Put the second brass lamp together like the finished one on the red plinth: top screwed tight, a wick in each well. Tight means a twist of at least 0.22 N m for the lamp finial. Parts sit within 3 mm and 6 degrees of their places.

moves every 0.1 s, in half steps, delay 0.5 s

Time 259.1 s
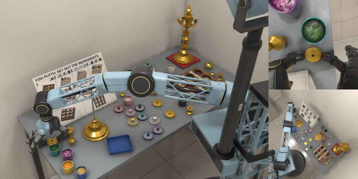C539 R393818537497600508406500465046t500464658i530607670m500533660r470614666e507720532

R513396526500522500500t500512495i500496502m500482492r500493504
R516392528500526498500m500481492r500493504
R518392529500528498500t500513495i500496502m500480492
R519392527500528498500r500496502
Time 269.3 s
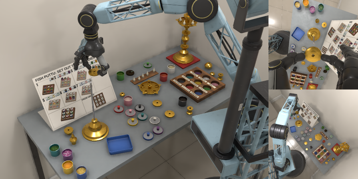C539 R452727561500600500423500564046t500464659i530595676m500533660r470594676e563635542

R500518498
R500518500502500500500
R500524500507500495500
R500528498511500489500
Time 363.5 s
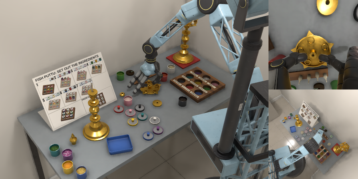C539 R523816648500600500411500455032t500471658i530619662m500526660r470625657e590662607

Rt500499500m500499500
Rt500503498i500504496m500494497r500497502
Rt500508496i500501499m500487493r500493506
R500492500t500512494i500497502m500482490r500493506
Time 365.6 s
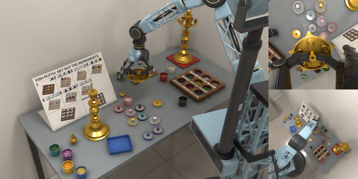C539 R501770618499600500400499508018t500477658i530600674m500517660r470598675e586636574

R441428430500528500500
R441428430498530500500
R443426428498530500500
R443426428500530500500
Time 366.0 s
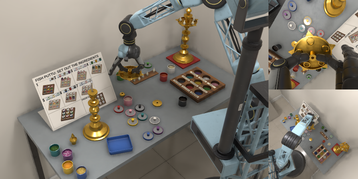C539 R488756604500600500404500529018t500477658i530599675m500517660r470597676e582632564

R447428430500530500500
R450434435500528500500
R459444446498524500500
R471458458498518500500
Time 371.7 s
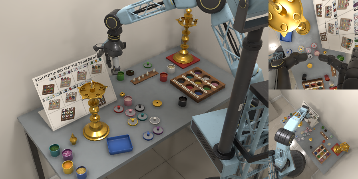C539 R472751599487599498472499596032t500471658i530625657m500526660r470624657e576632557

R517600555501540506500
R514600550501538506500
R512604548503538506500
R512604546503540504500
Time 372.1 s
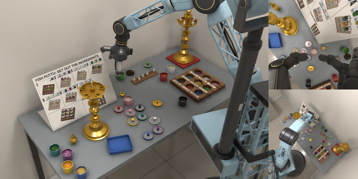C539 R477769613483599500500500600032t500471658i530625657m500526660r470624657e573637564

R509600538503538504500
R507594535503534504500
R507576527503526504500
R504554519503520504500
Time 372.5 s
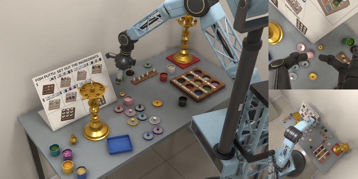C539 R480787623481598504524500597032t500471658i530625657m500526660r470624657e566645570

R501530508504512503500
hold
hold
R500498500
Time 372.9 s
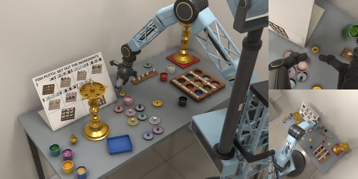C539 R481808630480597510548501588032t500471658i530625657m500526660r470624657e557655574

hold
hold
hold
hold
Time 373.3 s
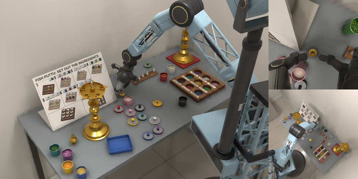C539 R482810631479597512551500586032t500471658i530625657m500526660r470624657e555657574

R498500500
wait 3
R502514498
R504528497
R504532497
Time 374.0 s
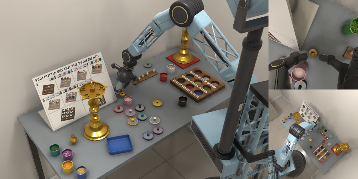C539 R481810631479597513551500586032t500471658i530625657m500526660r470624657e554657574

R502526498
R502520500
R502518500t500502500m500498500
Rt500506500m500495500
Rt500509500m500492500
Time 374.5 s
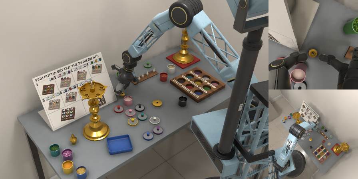C539 R482815631479597513551500586032t500471658i530625657m500526660r470624657e553659575

R500498500t500509500m500495500
R500498500t500498500m500499500
Rt500502497i500497503m500491495r500497502
Rt500506494i500493506m500484491r500493506
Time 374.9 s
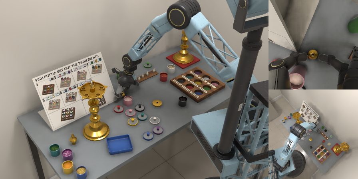C539 R482818631479597512551500586031t500472658i530625657m500525660r470624657e552661576

R500498500t500511493i500493506m500481489r500493506
Ri500492506m500482490r500492506
Rt500513493i500492506m500480490r500492506
Ri500492506r500492506
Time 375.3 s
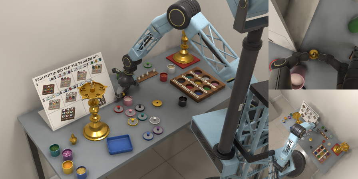C539 R482818631479597513551500586024t500476659i530625657m500523661r470624657e552661576

R500494500i500492505r500492505
R500486500t500513493i500492505r500492505
R499466496i500492505r500492505
R497442492i500492505r500492505
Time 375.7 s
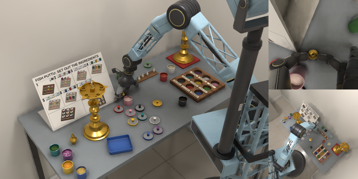C539 R482818631479597513551500586024t500475658i530616664m500522660r470615664e552661576

R494420481500498500500r500492505
R490406468500496500500e533444462
R487400458498494500500e536442456
R484400452498494500500e535444450
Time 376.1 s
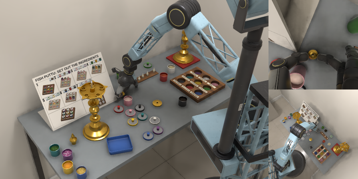C539 R482815631479597513551500586024t500475659i530605671m500521660r470607670e553659575

R483402447498494500500e533450446
R481402445500492500500e533452446
R483402445500492498500e535456448
R482404441500492498500e535460452
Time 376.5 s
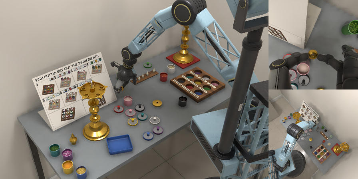C539 R480799626479597513550500587024t500475659i530600675m500521660r470599675e559648567

R480408439498490500500e534464454
R478408437498488500500e534466458
R478410435498488500500
R477412432500488500500
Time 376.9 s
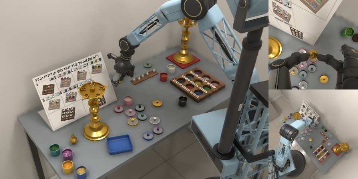C539 R477777614478597511545500589024t500475659i530600675m500521660r470599675e566638556

R475418428500488500500
R472420424498488500500
R470426421498488498500
R468430419500490498500
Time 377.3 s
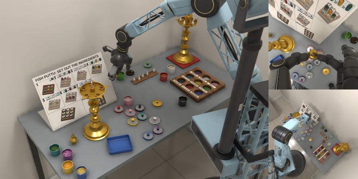C539 R473760602477597510539500592024t500475659i530600675m500521660r470599675e574630547

R465438413500490500500
R461444410498490500500
R463454412498492500500
R463460416500494500500
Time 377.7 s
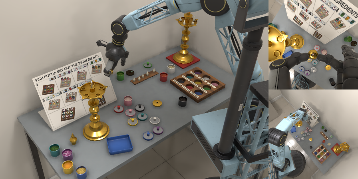C539 R467741586477597508531500595024t500475659i530600675m500521660r470599675e579626539

R469470429500496500500
R477480448
R486490472498498500500
R494496487
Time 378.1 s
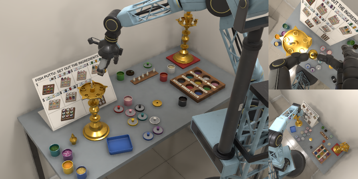C539 R460731570477597506525500597024t500475659i530600675m500521660r470599675e580624533

hold
hold
hold
hold
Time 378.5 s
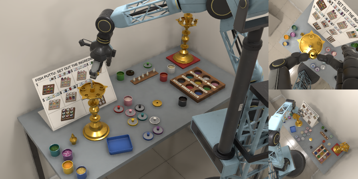C539 R454725556477597506523500597024t500475659i530600675m500521660r470599675e578625530

hold
R502498500
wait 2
R502500500
hold
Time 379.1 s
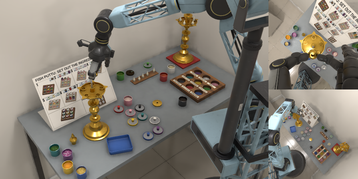C539 R454725556477597505522500597024t500475659i530600675m500521660r470599675e578625530

R500502500
R486510502498500500500
R473520505
R475526507496500501500
R486522502
R498518502
R500516500
R500522500
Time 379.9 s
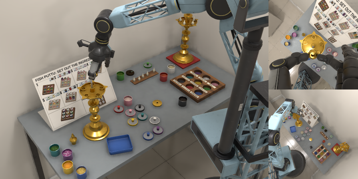C539 R451728557477597504522501597024t500475659i530600675m500521660r470599675e575626531

R502526500
R502534500
R500538500
R502536500
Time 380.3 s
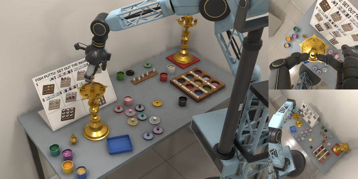C539 R449732557476597503522503597024t500475659i530600675m500521660r470599675e572628532

R500528500t500510494m500485493
R502516500t500503498m500495498
R502506500t500499500m500501500
hold
